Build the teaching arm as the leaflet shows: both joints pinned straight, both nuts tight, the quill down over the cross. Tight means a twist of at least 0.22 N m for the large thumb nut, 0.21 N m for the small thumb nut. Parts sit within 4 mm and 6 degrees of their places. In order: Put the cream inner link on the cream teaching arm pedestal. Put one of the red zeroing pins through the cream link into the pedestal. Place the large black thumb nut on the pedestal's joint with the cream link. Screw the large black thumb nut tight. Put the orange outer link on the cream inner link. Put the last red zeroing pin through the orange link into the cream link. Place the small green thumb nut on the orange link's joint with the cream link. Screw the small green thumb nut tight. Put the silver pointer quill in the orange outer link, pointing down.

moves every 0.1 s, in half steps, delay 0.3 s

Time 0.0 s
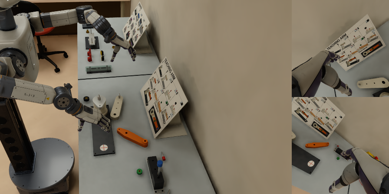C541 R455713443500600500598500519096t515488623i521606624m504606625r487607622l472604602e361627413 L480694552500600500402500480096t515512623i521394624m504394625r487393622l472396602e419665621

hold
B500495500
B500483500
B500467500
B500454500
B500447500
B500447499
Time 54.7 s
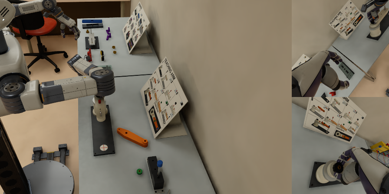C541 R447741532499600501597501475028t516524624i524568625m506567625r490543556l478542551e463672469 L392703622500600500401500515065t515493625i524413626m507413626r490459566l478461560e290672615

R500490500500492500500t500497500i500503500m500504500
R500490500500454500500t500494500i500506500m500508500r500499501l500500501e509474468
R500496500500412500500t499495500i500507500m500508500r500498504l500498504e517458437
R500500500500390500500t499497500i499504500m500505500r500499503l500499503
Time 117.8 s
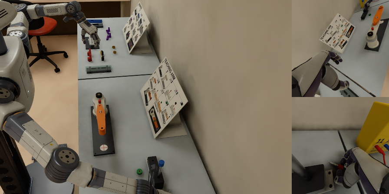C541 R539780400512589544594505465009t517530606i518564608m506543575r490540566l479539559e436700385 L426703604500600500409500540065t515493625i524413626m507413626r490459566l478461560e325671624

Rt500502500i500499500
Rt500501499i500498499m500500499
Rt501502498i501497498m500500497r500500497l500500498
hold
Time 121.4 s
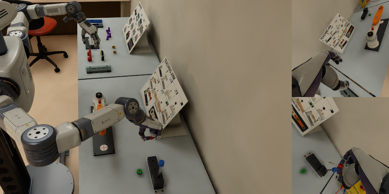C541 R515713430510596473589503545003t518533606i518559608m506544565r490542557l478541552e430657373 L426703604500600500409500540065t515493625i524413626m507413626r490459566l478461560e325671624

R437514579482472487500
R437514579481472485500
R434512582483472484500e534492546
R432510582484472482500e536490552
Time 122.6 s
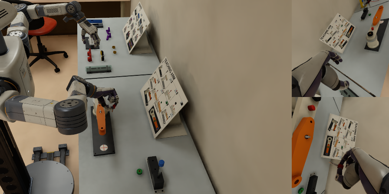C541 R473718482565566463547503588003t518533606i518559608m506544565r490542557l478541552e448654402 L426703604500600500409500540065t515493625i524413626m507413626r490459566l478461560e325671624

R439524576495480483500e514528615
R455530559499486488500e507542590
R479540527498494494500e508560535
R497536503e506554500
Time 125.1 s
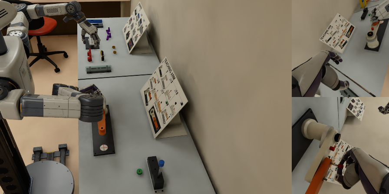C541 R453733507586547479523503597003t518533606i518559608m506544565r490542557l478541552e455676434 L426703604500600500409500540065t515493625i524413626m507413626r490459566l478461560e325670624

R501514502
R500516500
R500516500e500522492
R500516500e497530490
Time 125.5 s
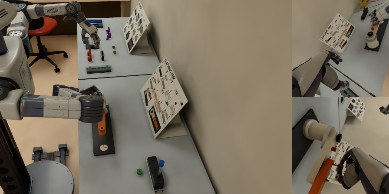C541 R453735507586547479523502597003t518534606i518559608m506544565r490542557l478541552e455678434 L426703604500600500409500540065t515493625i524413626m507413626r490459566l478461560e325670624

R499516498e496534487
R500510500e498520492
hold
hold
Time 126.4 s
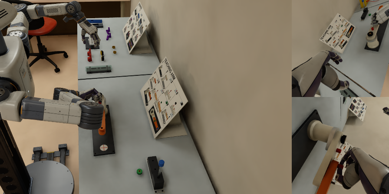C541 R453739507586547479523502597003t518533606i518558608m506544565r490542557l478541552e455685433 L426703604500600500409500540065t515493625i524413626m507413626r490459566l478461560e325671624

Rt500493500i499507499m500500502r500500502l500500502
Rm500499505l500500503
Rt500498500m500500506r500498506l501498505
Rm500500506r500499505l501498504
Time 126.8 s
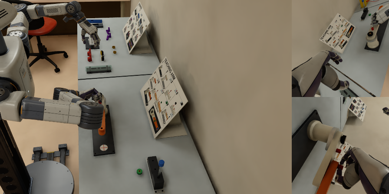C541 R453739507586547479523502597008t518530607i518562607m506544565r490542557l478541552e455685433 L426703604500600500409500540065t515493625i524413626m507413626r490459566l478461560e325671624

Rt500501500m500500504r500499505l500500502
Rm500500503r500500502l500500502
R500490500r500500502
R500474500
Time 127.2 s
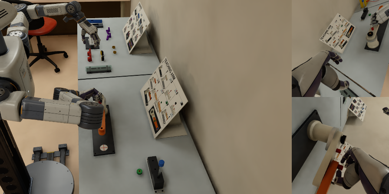C541 R453739507586547479523502597014t518527607i517567607m506544572r490540564l479539558e455685433 L426703604500600500409500540065t515493625i524413626m507413626r490459566l478461560e325671624

R499456498
R499440498e504462493
R500446500e503462497
R500472500
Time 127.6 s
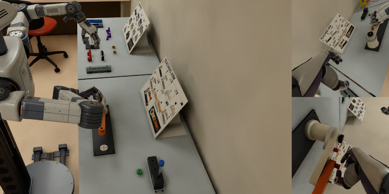C541 R453736507586547479523502597014t518527607i517567607m506544574r490540566l478539559e455683432 L426703604500600500409500540065t515493625i524413626m507413626r490459566l478461560e325671624

hold
hold
Ri500500501
Rt500498504i500504506m500500505
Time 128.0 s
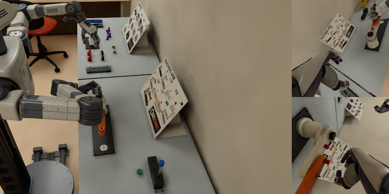C541 R453727507586547479523502597014t518527607i517567607m506544574r490540566l479539559e455677431 L426703604500600500409500540065t515493625i524413626m507413626r490459566l478461560e325671624

Rt500488513i500515515m499505523
Rt500475517i502529516m498528544
Rt499468511i503529509m498551542
Rt499475504i506520501m501554525
Rt498487499i505509498m503531505
Rt498494499m502515500
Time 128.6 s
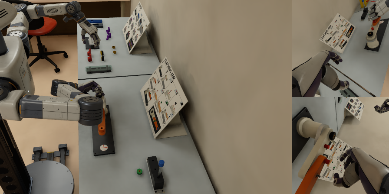C541 R453727507586547479523502597039t518514620i517585624m505550601r490540566l479539559e455677431 L426703604500600500409500540065t515493625i524413626m507413626r490459566l478461560e325671624

hold
Rm500504500
hold
R503496497501500502500t500505502i500497500m500495500
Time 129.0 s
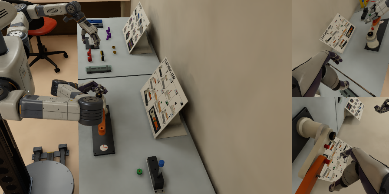C541 R453727507586547479523502597096t516489623i523603625m506602625r490540566l479539559e455677431 L426703604500600500409500540065t515493625i524413626m507413626r490459566l478461560e325671624

R520484475503502512500t500512501i500491500m500488500
R537474450507502523500t500512501m500488500
R548492430508502529500t500511500i501495498m500488500
R554516422509504531500i501493499m500488500e464486363 Le500500500
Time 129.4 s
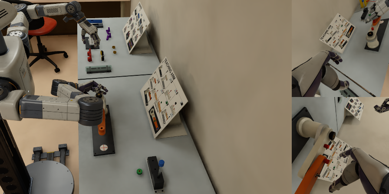C541 R454726507585548479523502597095t515490624i523598627m506603625r490540566l479539559e456677431 L426703604500600500409500540065t515493625i524413626m507413626r490459566l478461560e325671624

R554534422509504531500t500505499i500489500m500488500e456494371
R555538424509504531500t500510500i500489500m500495500e449498382
R555538424511504530500t500511500i500495500m500495500e443496396
R557536423511504530500t500500499i500500499m500498500e443490410 Le499494498
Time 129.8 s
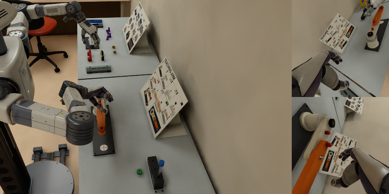C541 R464727492572566480525502597068t515504624i524588625m506586625r490540566l479539559e451672405 L426703604500600500409500540065t515493625i524413626m507413626r490459566l478461560e325671624

R559538423510502528500t500503500i500497500m500494500r500500499l500500499e448490430 Le499496498
R557542423508502529500t500501500i500499500m500499500r500499500l501500500
R557540423509504531500t500507500i500497500m500498499r500500499
R555540424511504530500t500502500i500499500r500500501l500500501
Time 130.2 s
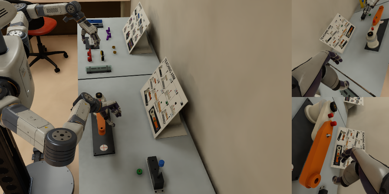C541 R474735477557580483527502596053t515512624i524580625m506580625r490540566l479539559e440671382 L426703604500600500409500540065t515493625i524413626m507413626r490459566l478461560e325670624

R554536426510504528500i500500501m500501500
R552534427510504526500i500501500e488498489
R554536426510504526500e490534488
R554540426510502528500e494550493
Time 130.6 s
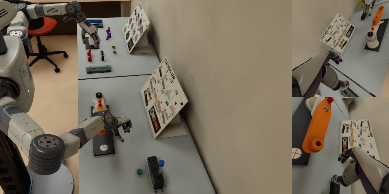C541 R486744461537592487529501596047t515516624i524578625m506577625r490540566l479539559e432668373 L426703604500600500409500540065t515493625i524413626m507413626r490459566l478461560e325670624

R554544426511502530500
R554546428510502528500
R542552444509502522500
R528558461506500515500
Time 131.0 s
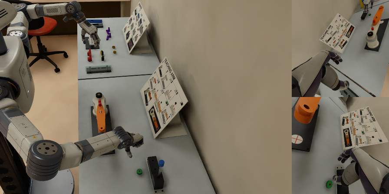C541 R497752445518598493532501595049t515515624i524579625m506579625r490540566l478539560e430673371 L426703604500600500409500540065t515493625i524413626m507413626r490459566l478461560e325670624

R513542480
R504516493
hold
hold
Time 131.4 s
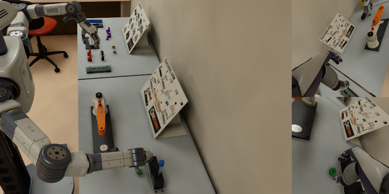C541 R506765432500600500532500595049t515515624i524579625m506579625r490540566l478539560e434684376 L427703604500600500409500540065t515493625i524413626m507413626r490459566l478461560e325670624

R502524499
R504548499
R501550502e509520516
R501532502
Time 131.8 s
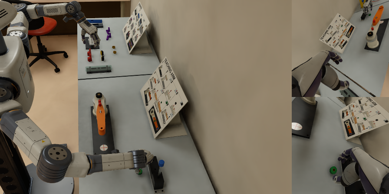C541 R506766432500600500532500595049t515515624i524579625m506579625r490540566l478539560e434685376 L426703604500600500409500540065t515493625i524413626m507413626r490459566l478461560e325670624

R500516500
hold
hold
hold
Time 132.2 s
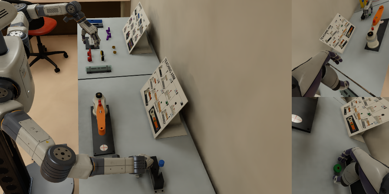C541 R507775432500600500532500595049t515515624i524579625m506579625r490540566l478539560e436690379 L427703604500600500409500540065t515493625i524413626m507413626r490459566l478461560e325670624

Rt500505500i500495500m500495500
hold
Rt500505500i500495500m500495500
Rt500504500i500495500m500495500
Rt500504500i500495500m500495500
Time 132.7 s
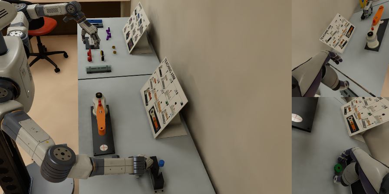C541 R507775432500600500532500595044t515517625i524576625m506576625r490540566l478539560e436690380 L426703604500600500409500540065t515493625i524413626m507413626r490459566l478461560e325670624

Rt500504500i500496500m500495500
Rt500504500i500496500m500495500
Rt500505500i500496500m500495500
Rt500505500i500496500m500495500
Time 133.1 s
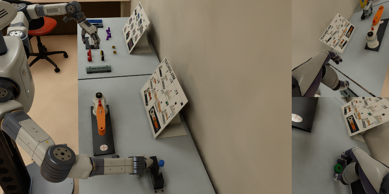C541 R507775432500600500532500595033t515522625i524570625m506570625r490540566l478539560e436690380 L426703604500600500409500540065t515493625i524413626m507413626r490459566l478461560e325670624

Rt500505500i500495500m500495500
Rt499500500i500495500m501500500
R502494499t500505499i500499500m500499499r500500499
R502488499t501510497i499498499m500497498r500500497l501500498
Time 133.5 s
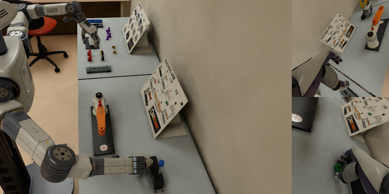C541 R507775432500600500532500595024t515526625i524566625m506565625r490540566l478539560e436690380 L426703604500600500409500540065t515493625i524413626m507413626r490459566l478461560e325670624

R500476500t501512496m499495498
R498466499t501508498m500496499r500500497l501500497
R499456498i499495499r500500497
R499454498r500500497l500500498
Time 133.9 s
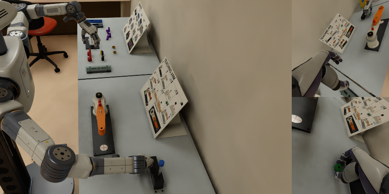C541 R507774432500600499532500595022t515528624i524565626m506564625r490540565l479539559e435689379 L426703604500600500409500540065t515493625i524413626m507413626r490459566l478461560e325670624

R502468499r500500497l500500498
hold
Rt501509498r500501497l501501498
Rl500501498
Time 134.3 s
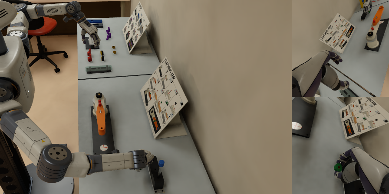C541 R507765431500600499532500595022t515528624i523565626m506564625r490540562l479540556e434685376 L426703604500600500409500540065t515493625i524413626m507413626r490459566l478461560e325670624

Ri500496498r500501498l500501498
Rm500496498r500501498l500501498
R490482509500492500500i499495498
R475448528500478500500t501510498i499495499m499495498r499501499e498474492
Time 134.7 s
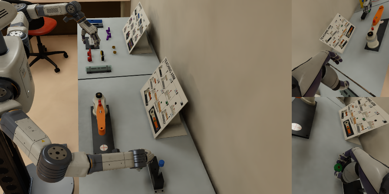C541 R507764431500600500532500595022t516528624i523565626m506564625r490541558l479541553e434685376 L426703604500600500409500540065t515493625i524413626m507413626r490459566l478461560e325670624

R460432549501466502500r499501499e498466494
R447438568502462501500r500502499e504472501
R439450578502462501500t500511497l500500499e508476506
R438458580501462502500i499494498
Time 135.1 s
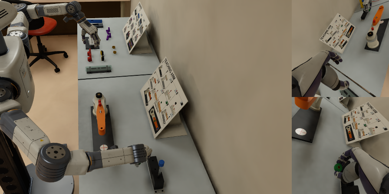C541 R503757435500600500522500598021t516528624i524565625m506564625r490542556l479542551e434682375 L427703604500600500409500540065t515493625i524413626m507413626r490459566l478461560e325670624

R436462581501462502500
R436458581501464502500
R434458582501464502500
R437456579502462501500e526480532
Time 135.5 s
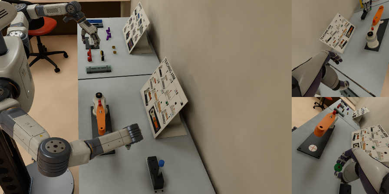C541 R490747452500600500493500600021t515529624i524565625m506564625r490543556l478542551e435677377 L426703604500600500409500540065t515493625i524413626m507413626r490459566l478461560e325671624

R437458579503462503500
R437458577501464504500
R433462578501462502500
R434464580501462502500e534486559
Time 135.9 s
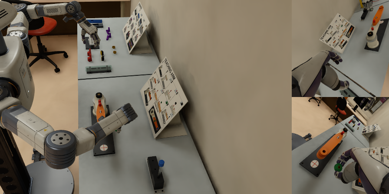C541 R475737468499600501466499594021t515529624i524565625m506564625r490543556l478542551e440674382 L426703604500600500409500540065t515493625i524413626m507413626r490459566l478461560e325670624

R434470582501464502500e534484565 Le501502502
R435480579501466502500e533492570
R449488561501454502500e529502573 Le500504500
R477494528501432502500e527506578
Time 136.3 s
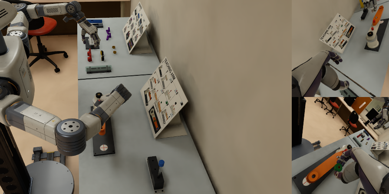C541 R463730483497600501444498583021t515529624i524565625m506564625r490543556l478542551e446671393 L426703604500600500409500540065t515493625i524413626m507413626r490459566l478461560e325670624

R495500506500416500500e524512583
R502500501500412500500
R500502500500412500500e516504585
R500500500500412500500
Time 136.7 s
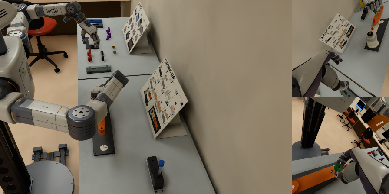C541 R452727495497600499413498550021t515529624i524565625m506564625r490543556l478542551e452670409 L426703604500600500409500540065t515493625i524413626m507413626r490459566l478461560e325671624

R500500500500410500500e506492579 Le498498499
R500500500498410501500
R502500499498410499500e497462570
R502500499499410498500e493440562
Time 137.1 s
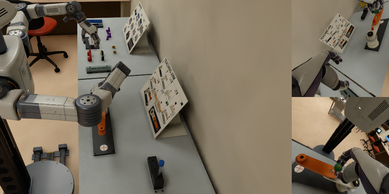C541 R452727495498600498401498485021t515529624i524565625m506564625r490543556l478542551e455671426 L426703604500600500409500540065t515493625i524413626m507413626r490459566l478461560e325670624

R500508500499432498500e492456546
R498526501498468501500
R501532498
R503518497500500500500
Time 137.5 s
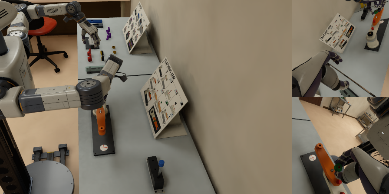C541 R453727495500600497431498428021t515529624i524565625m506564625r490543556l478542551e455664440 L426703604500600500409500540065t515493625i524413626m507413626r490459566l478461560e325671624

hold
hold
hold
hold
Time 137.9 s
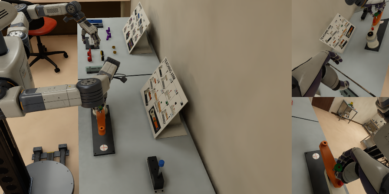C541 R453732495500600496437497422021t515529624i524565625m506564625r490543556l478542551e454664443 L427703604500600500409500540065t515493625i524413626m507413626r490459566l478461560e325671624

R502506501502500499500
R502510501506500498500
R500514500
R498514499
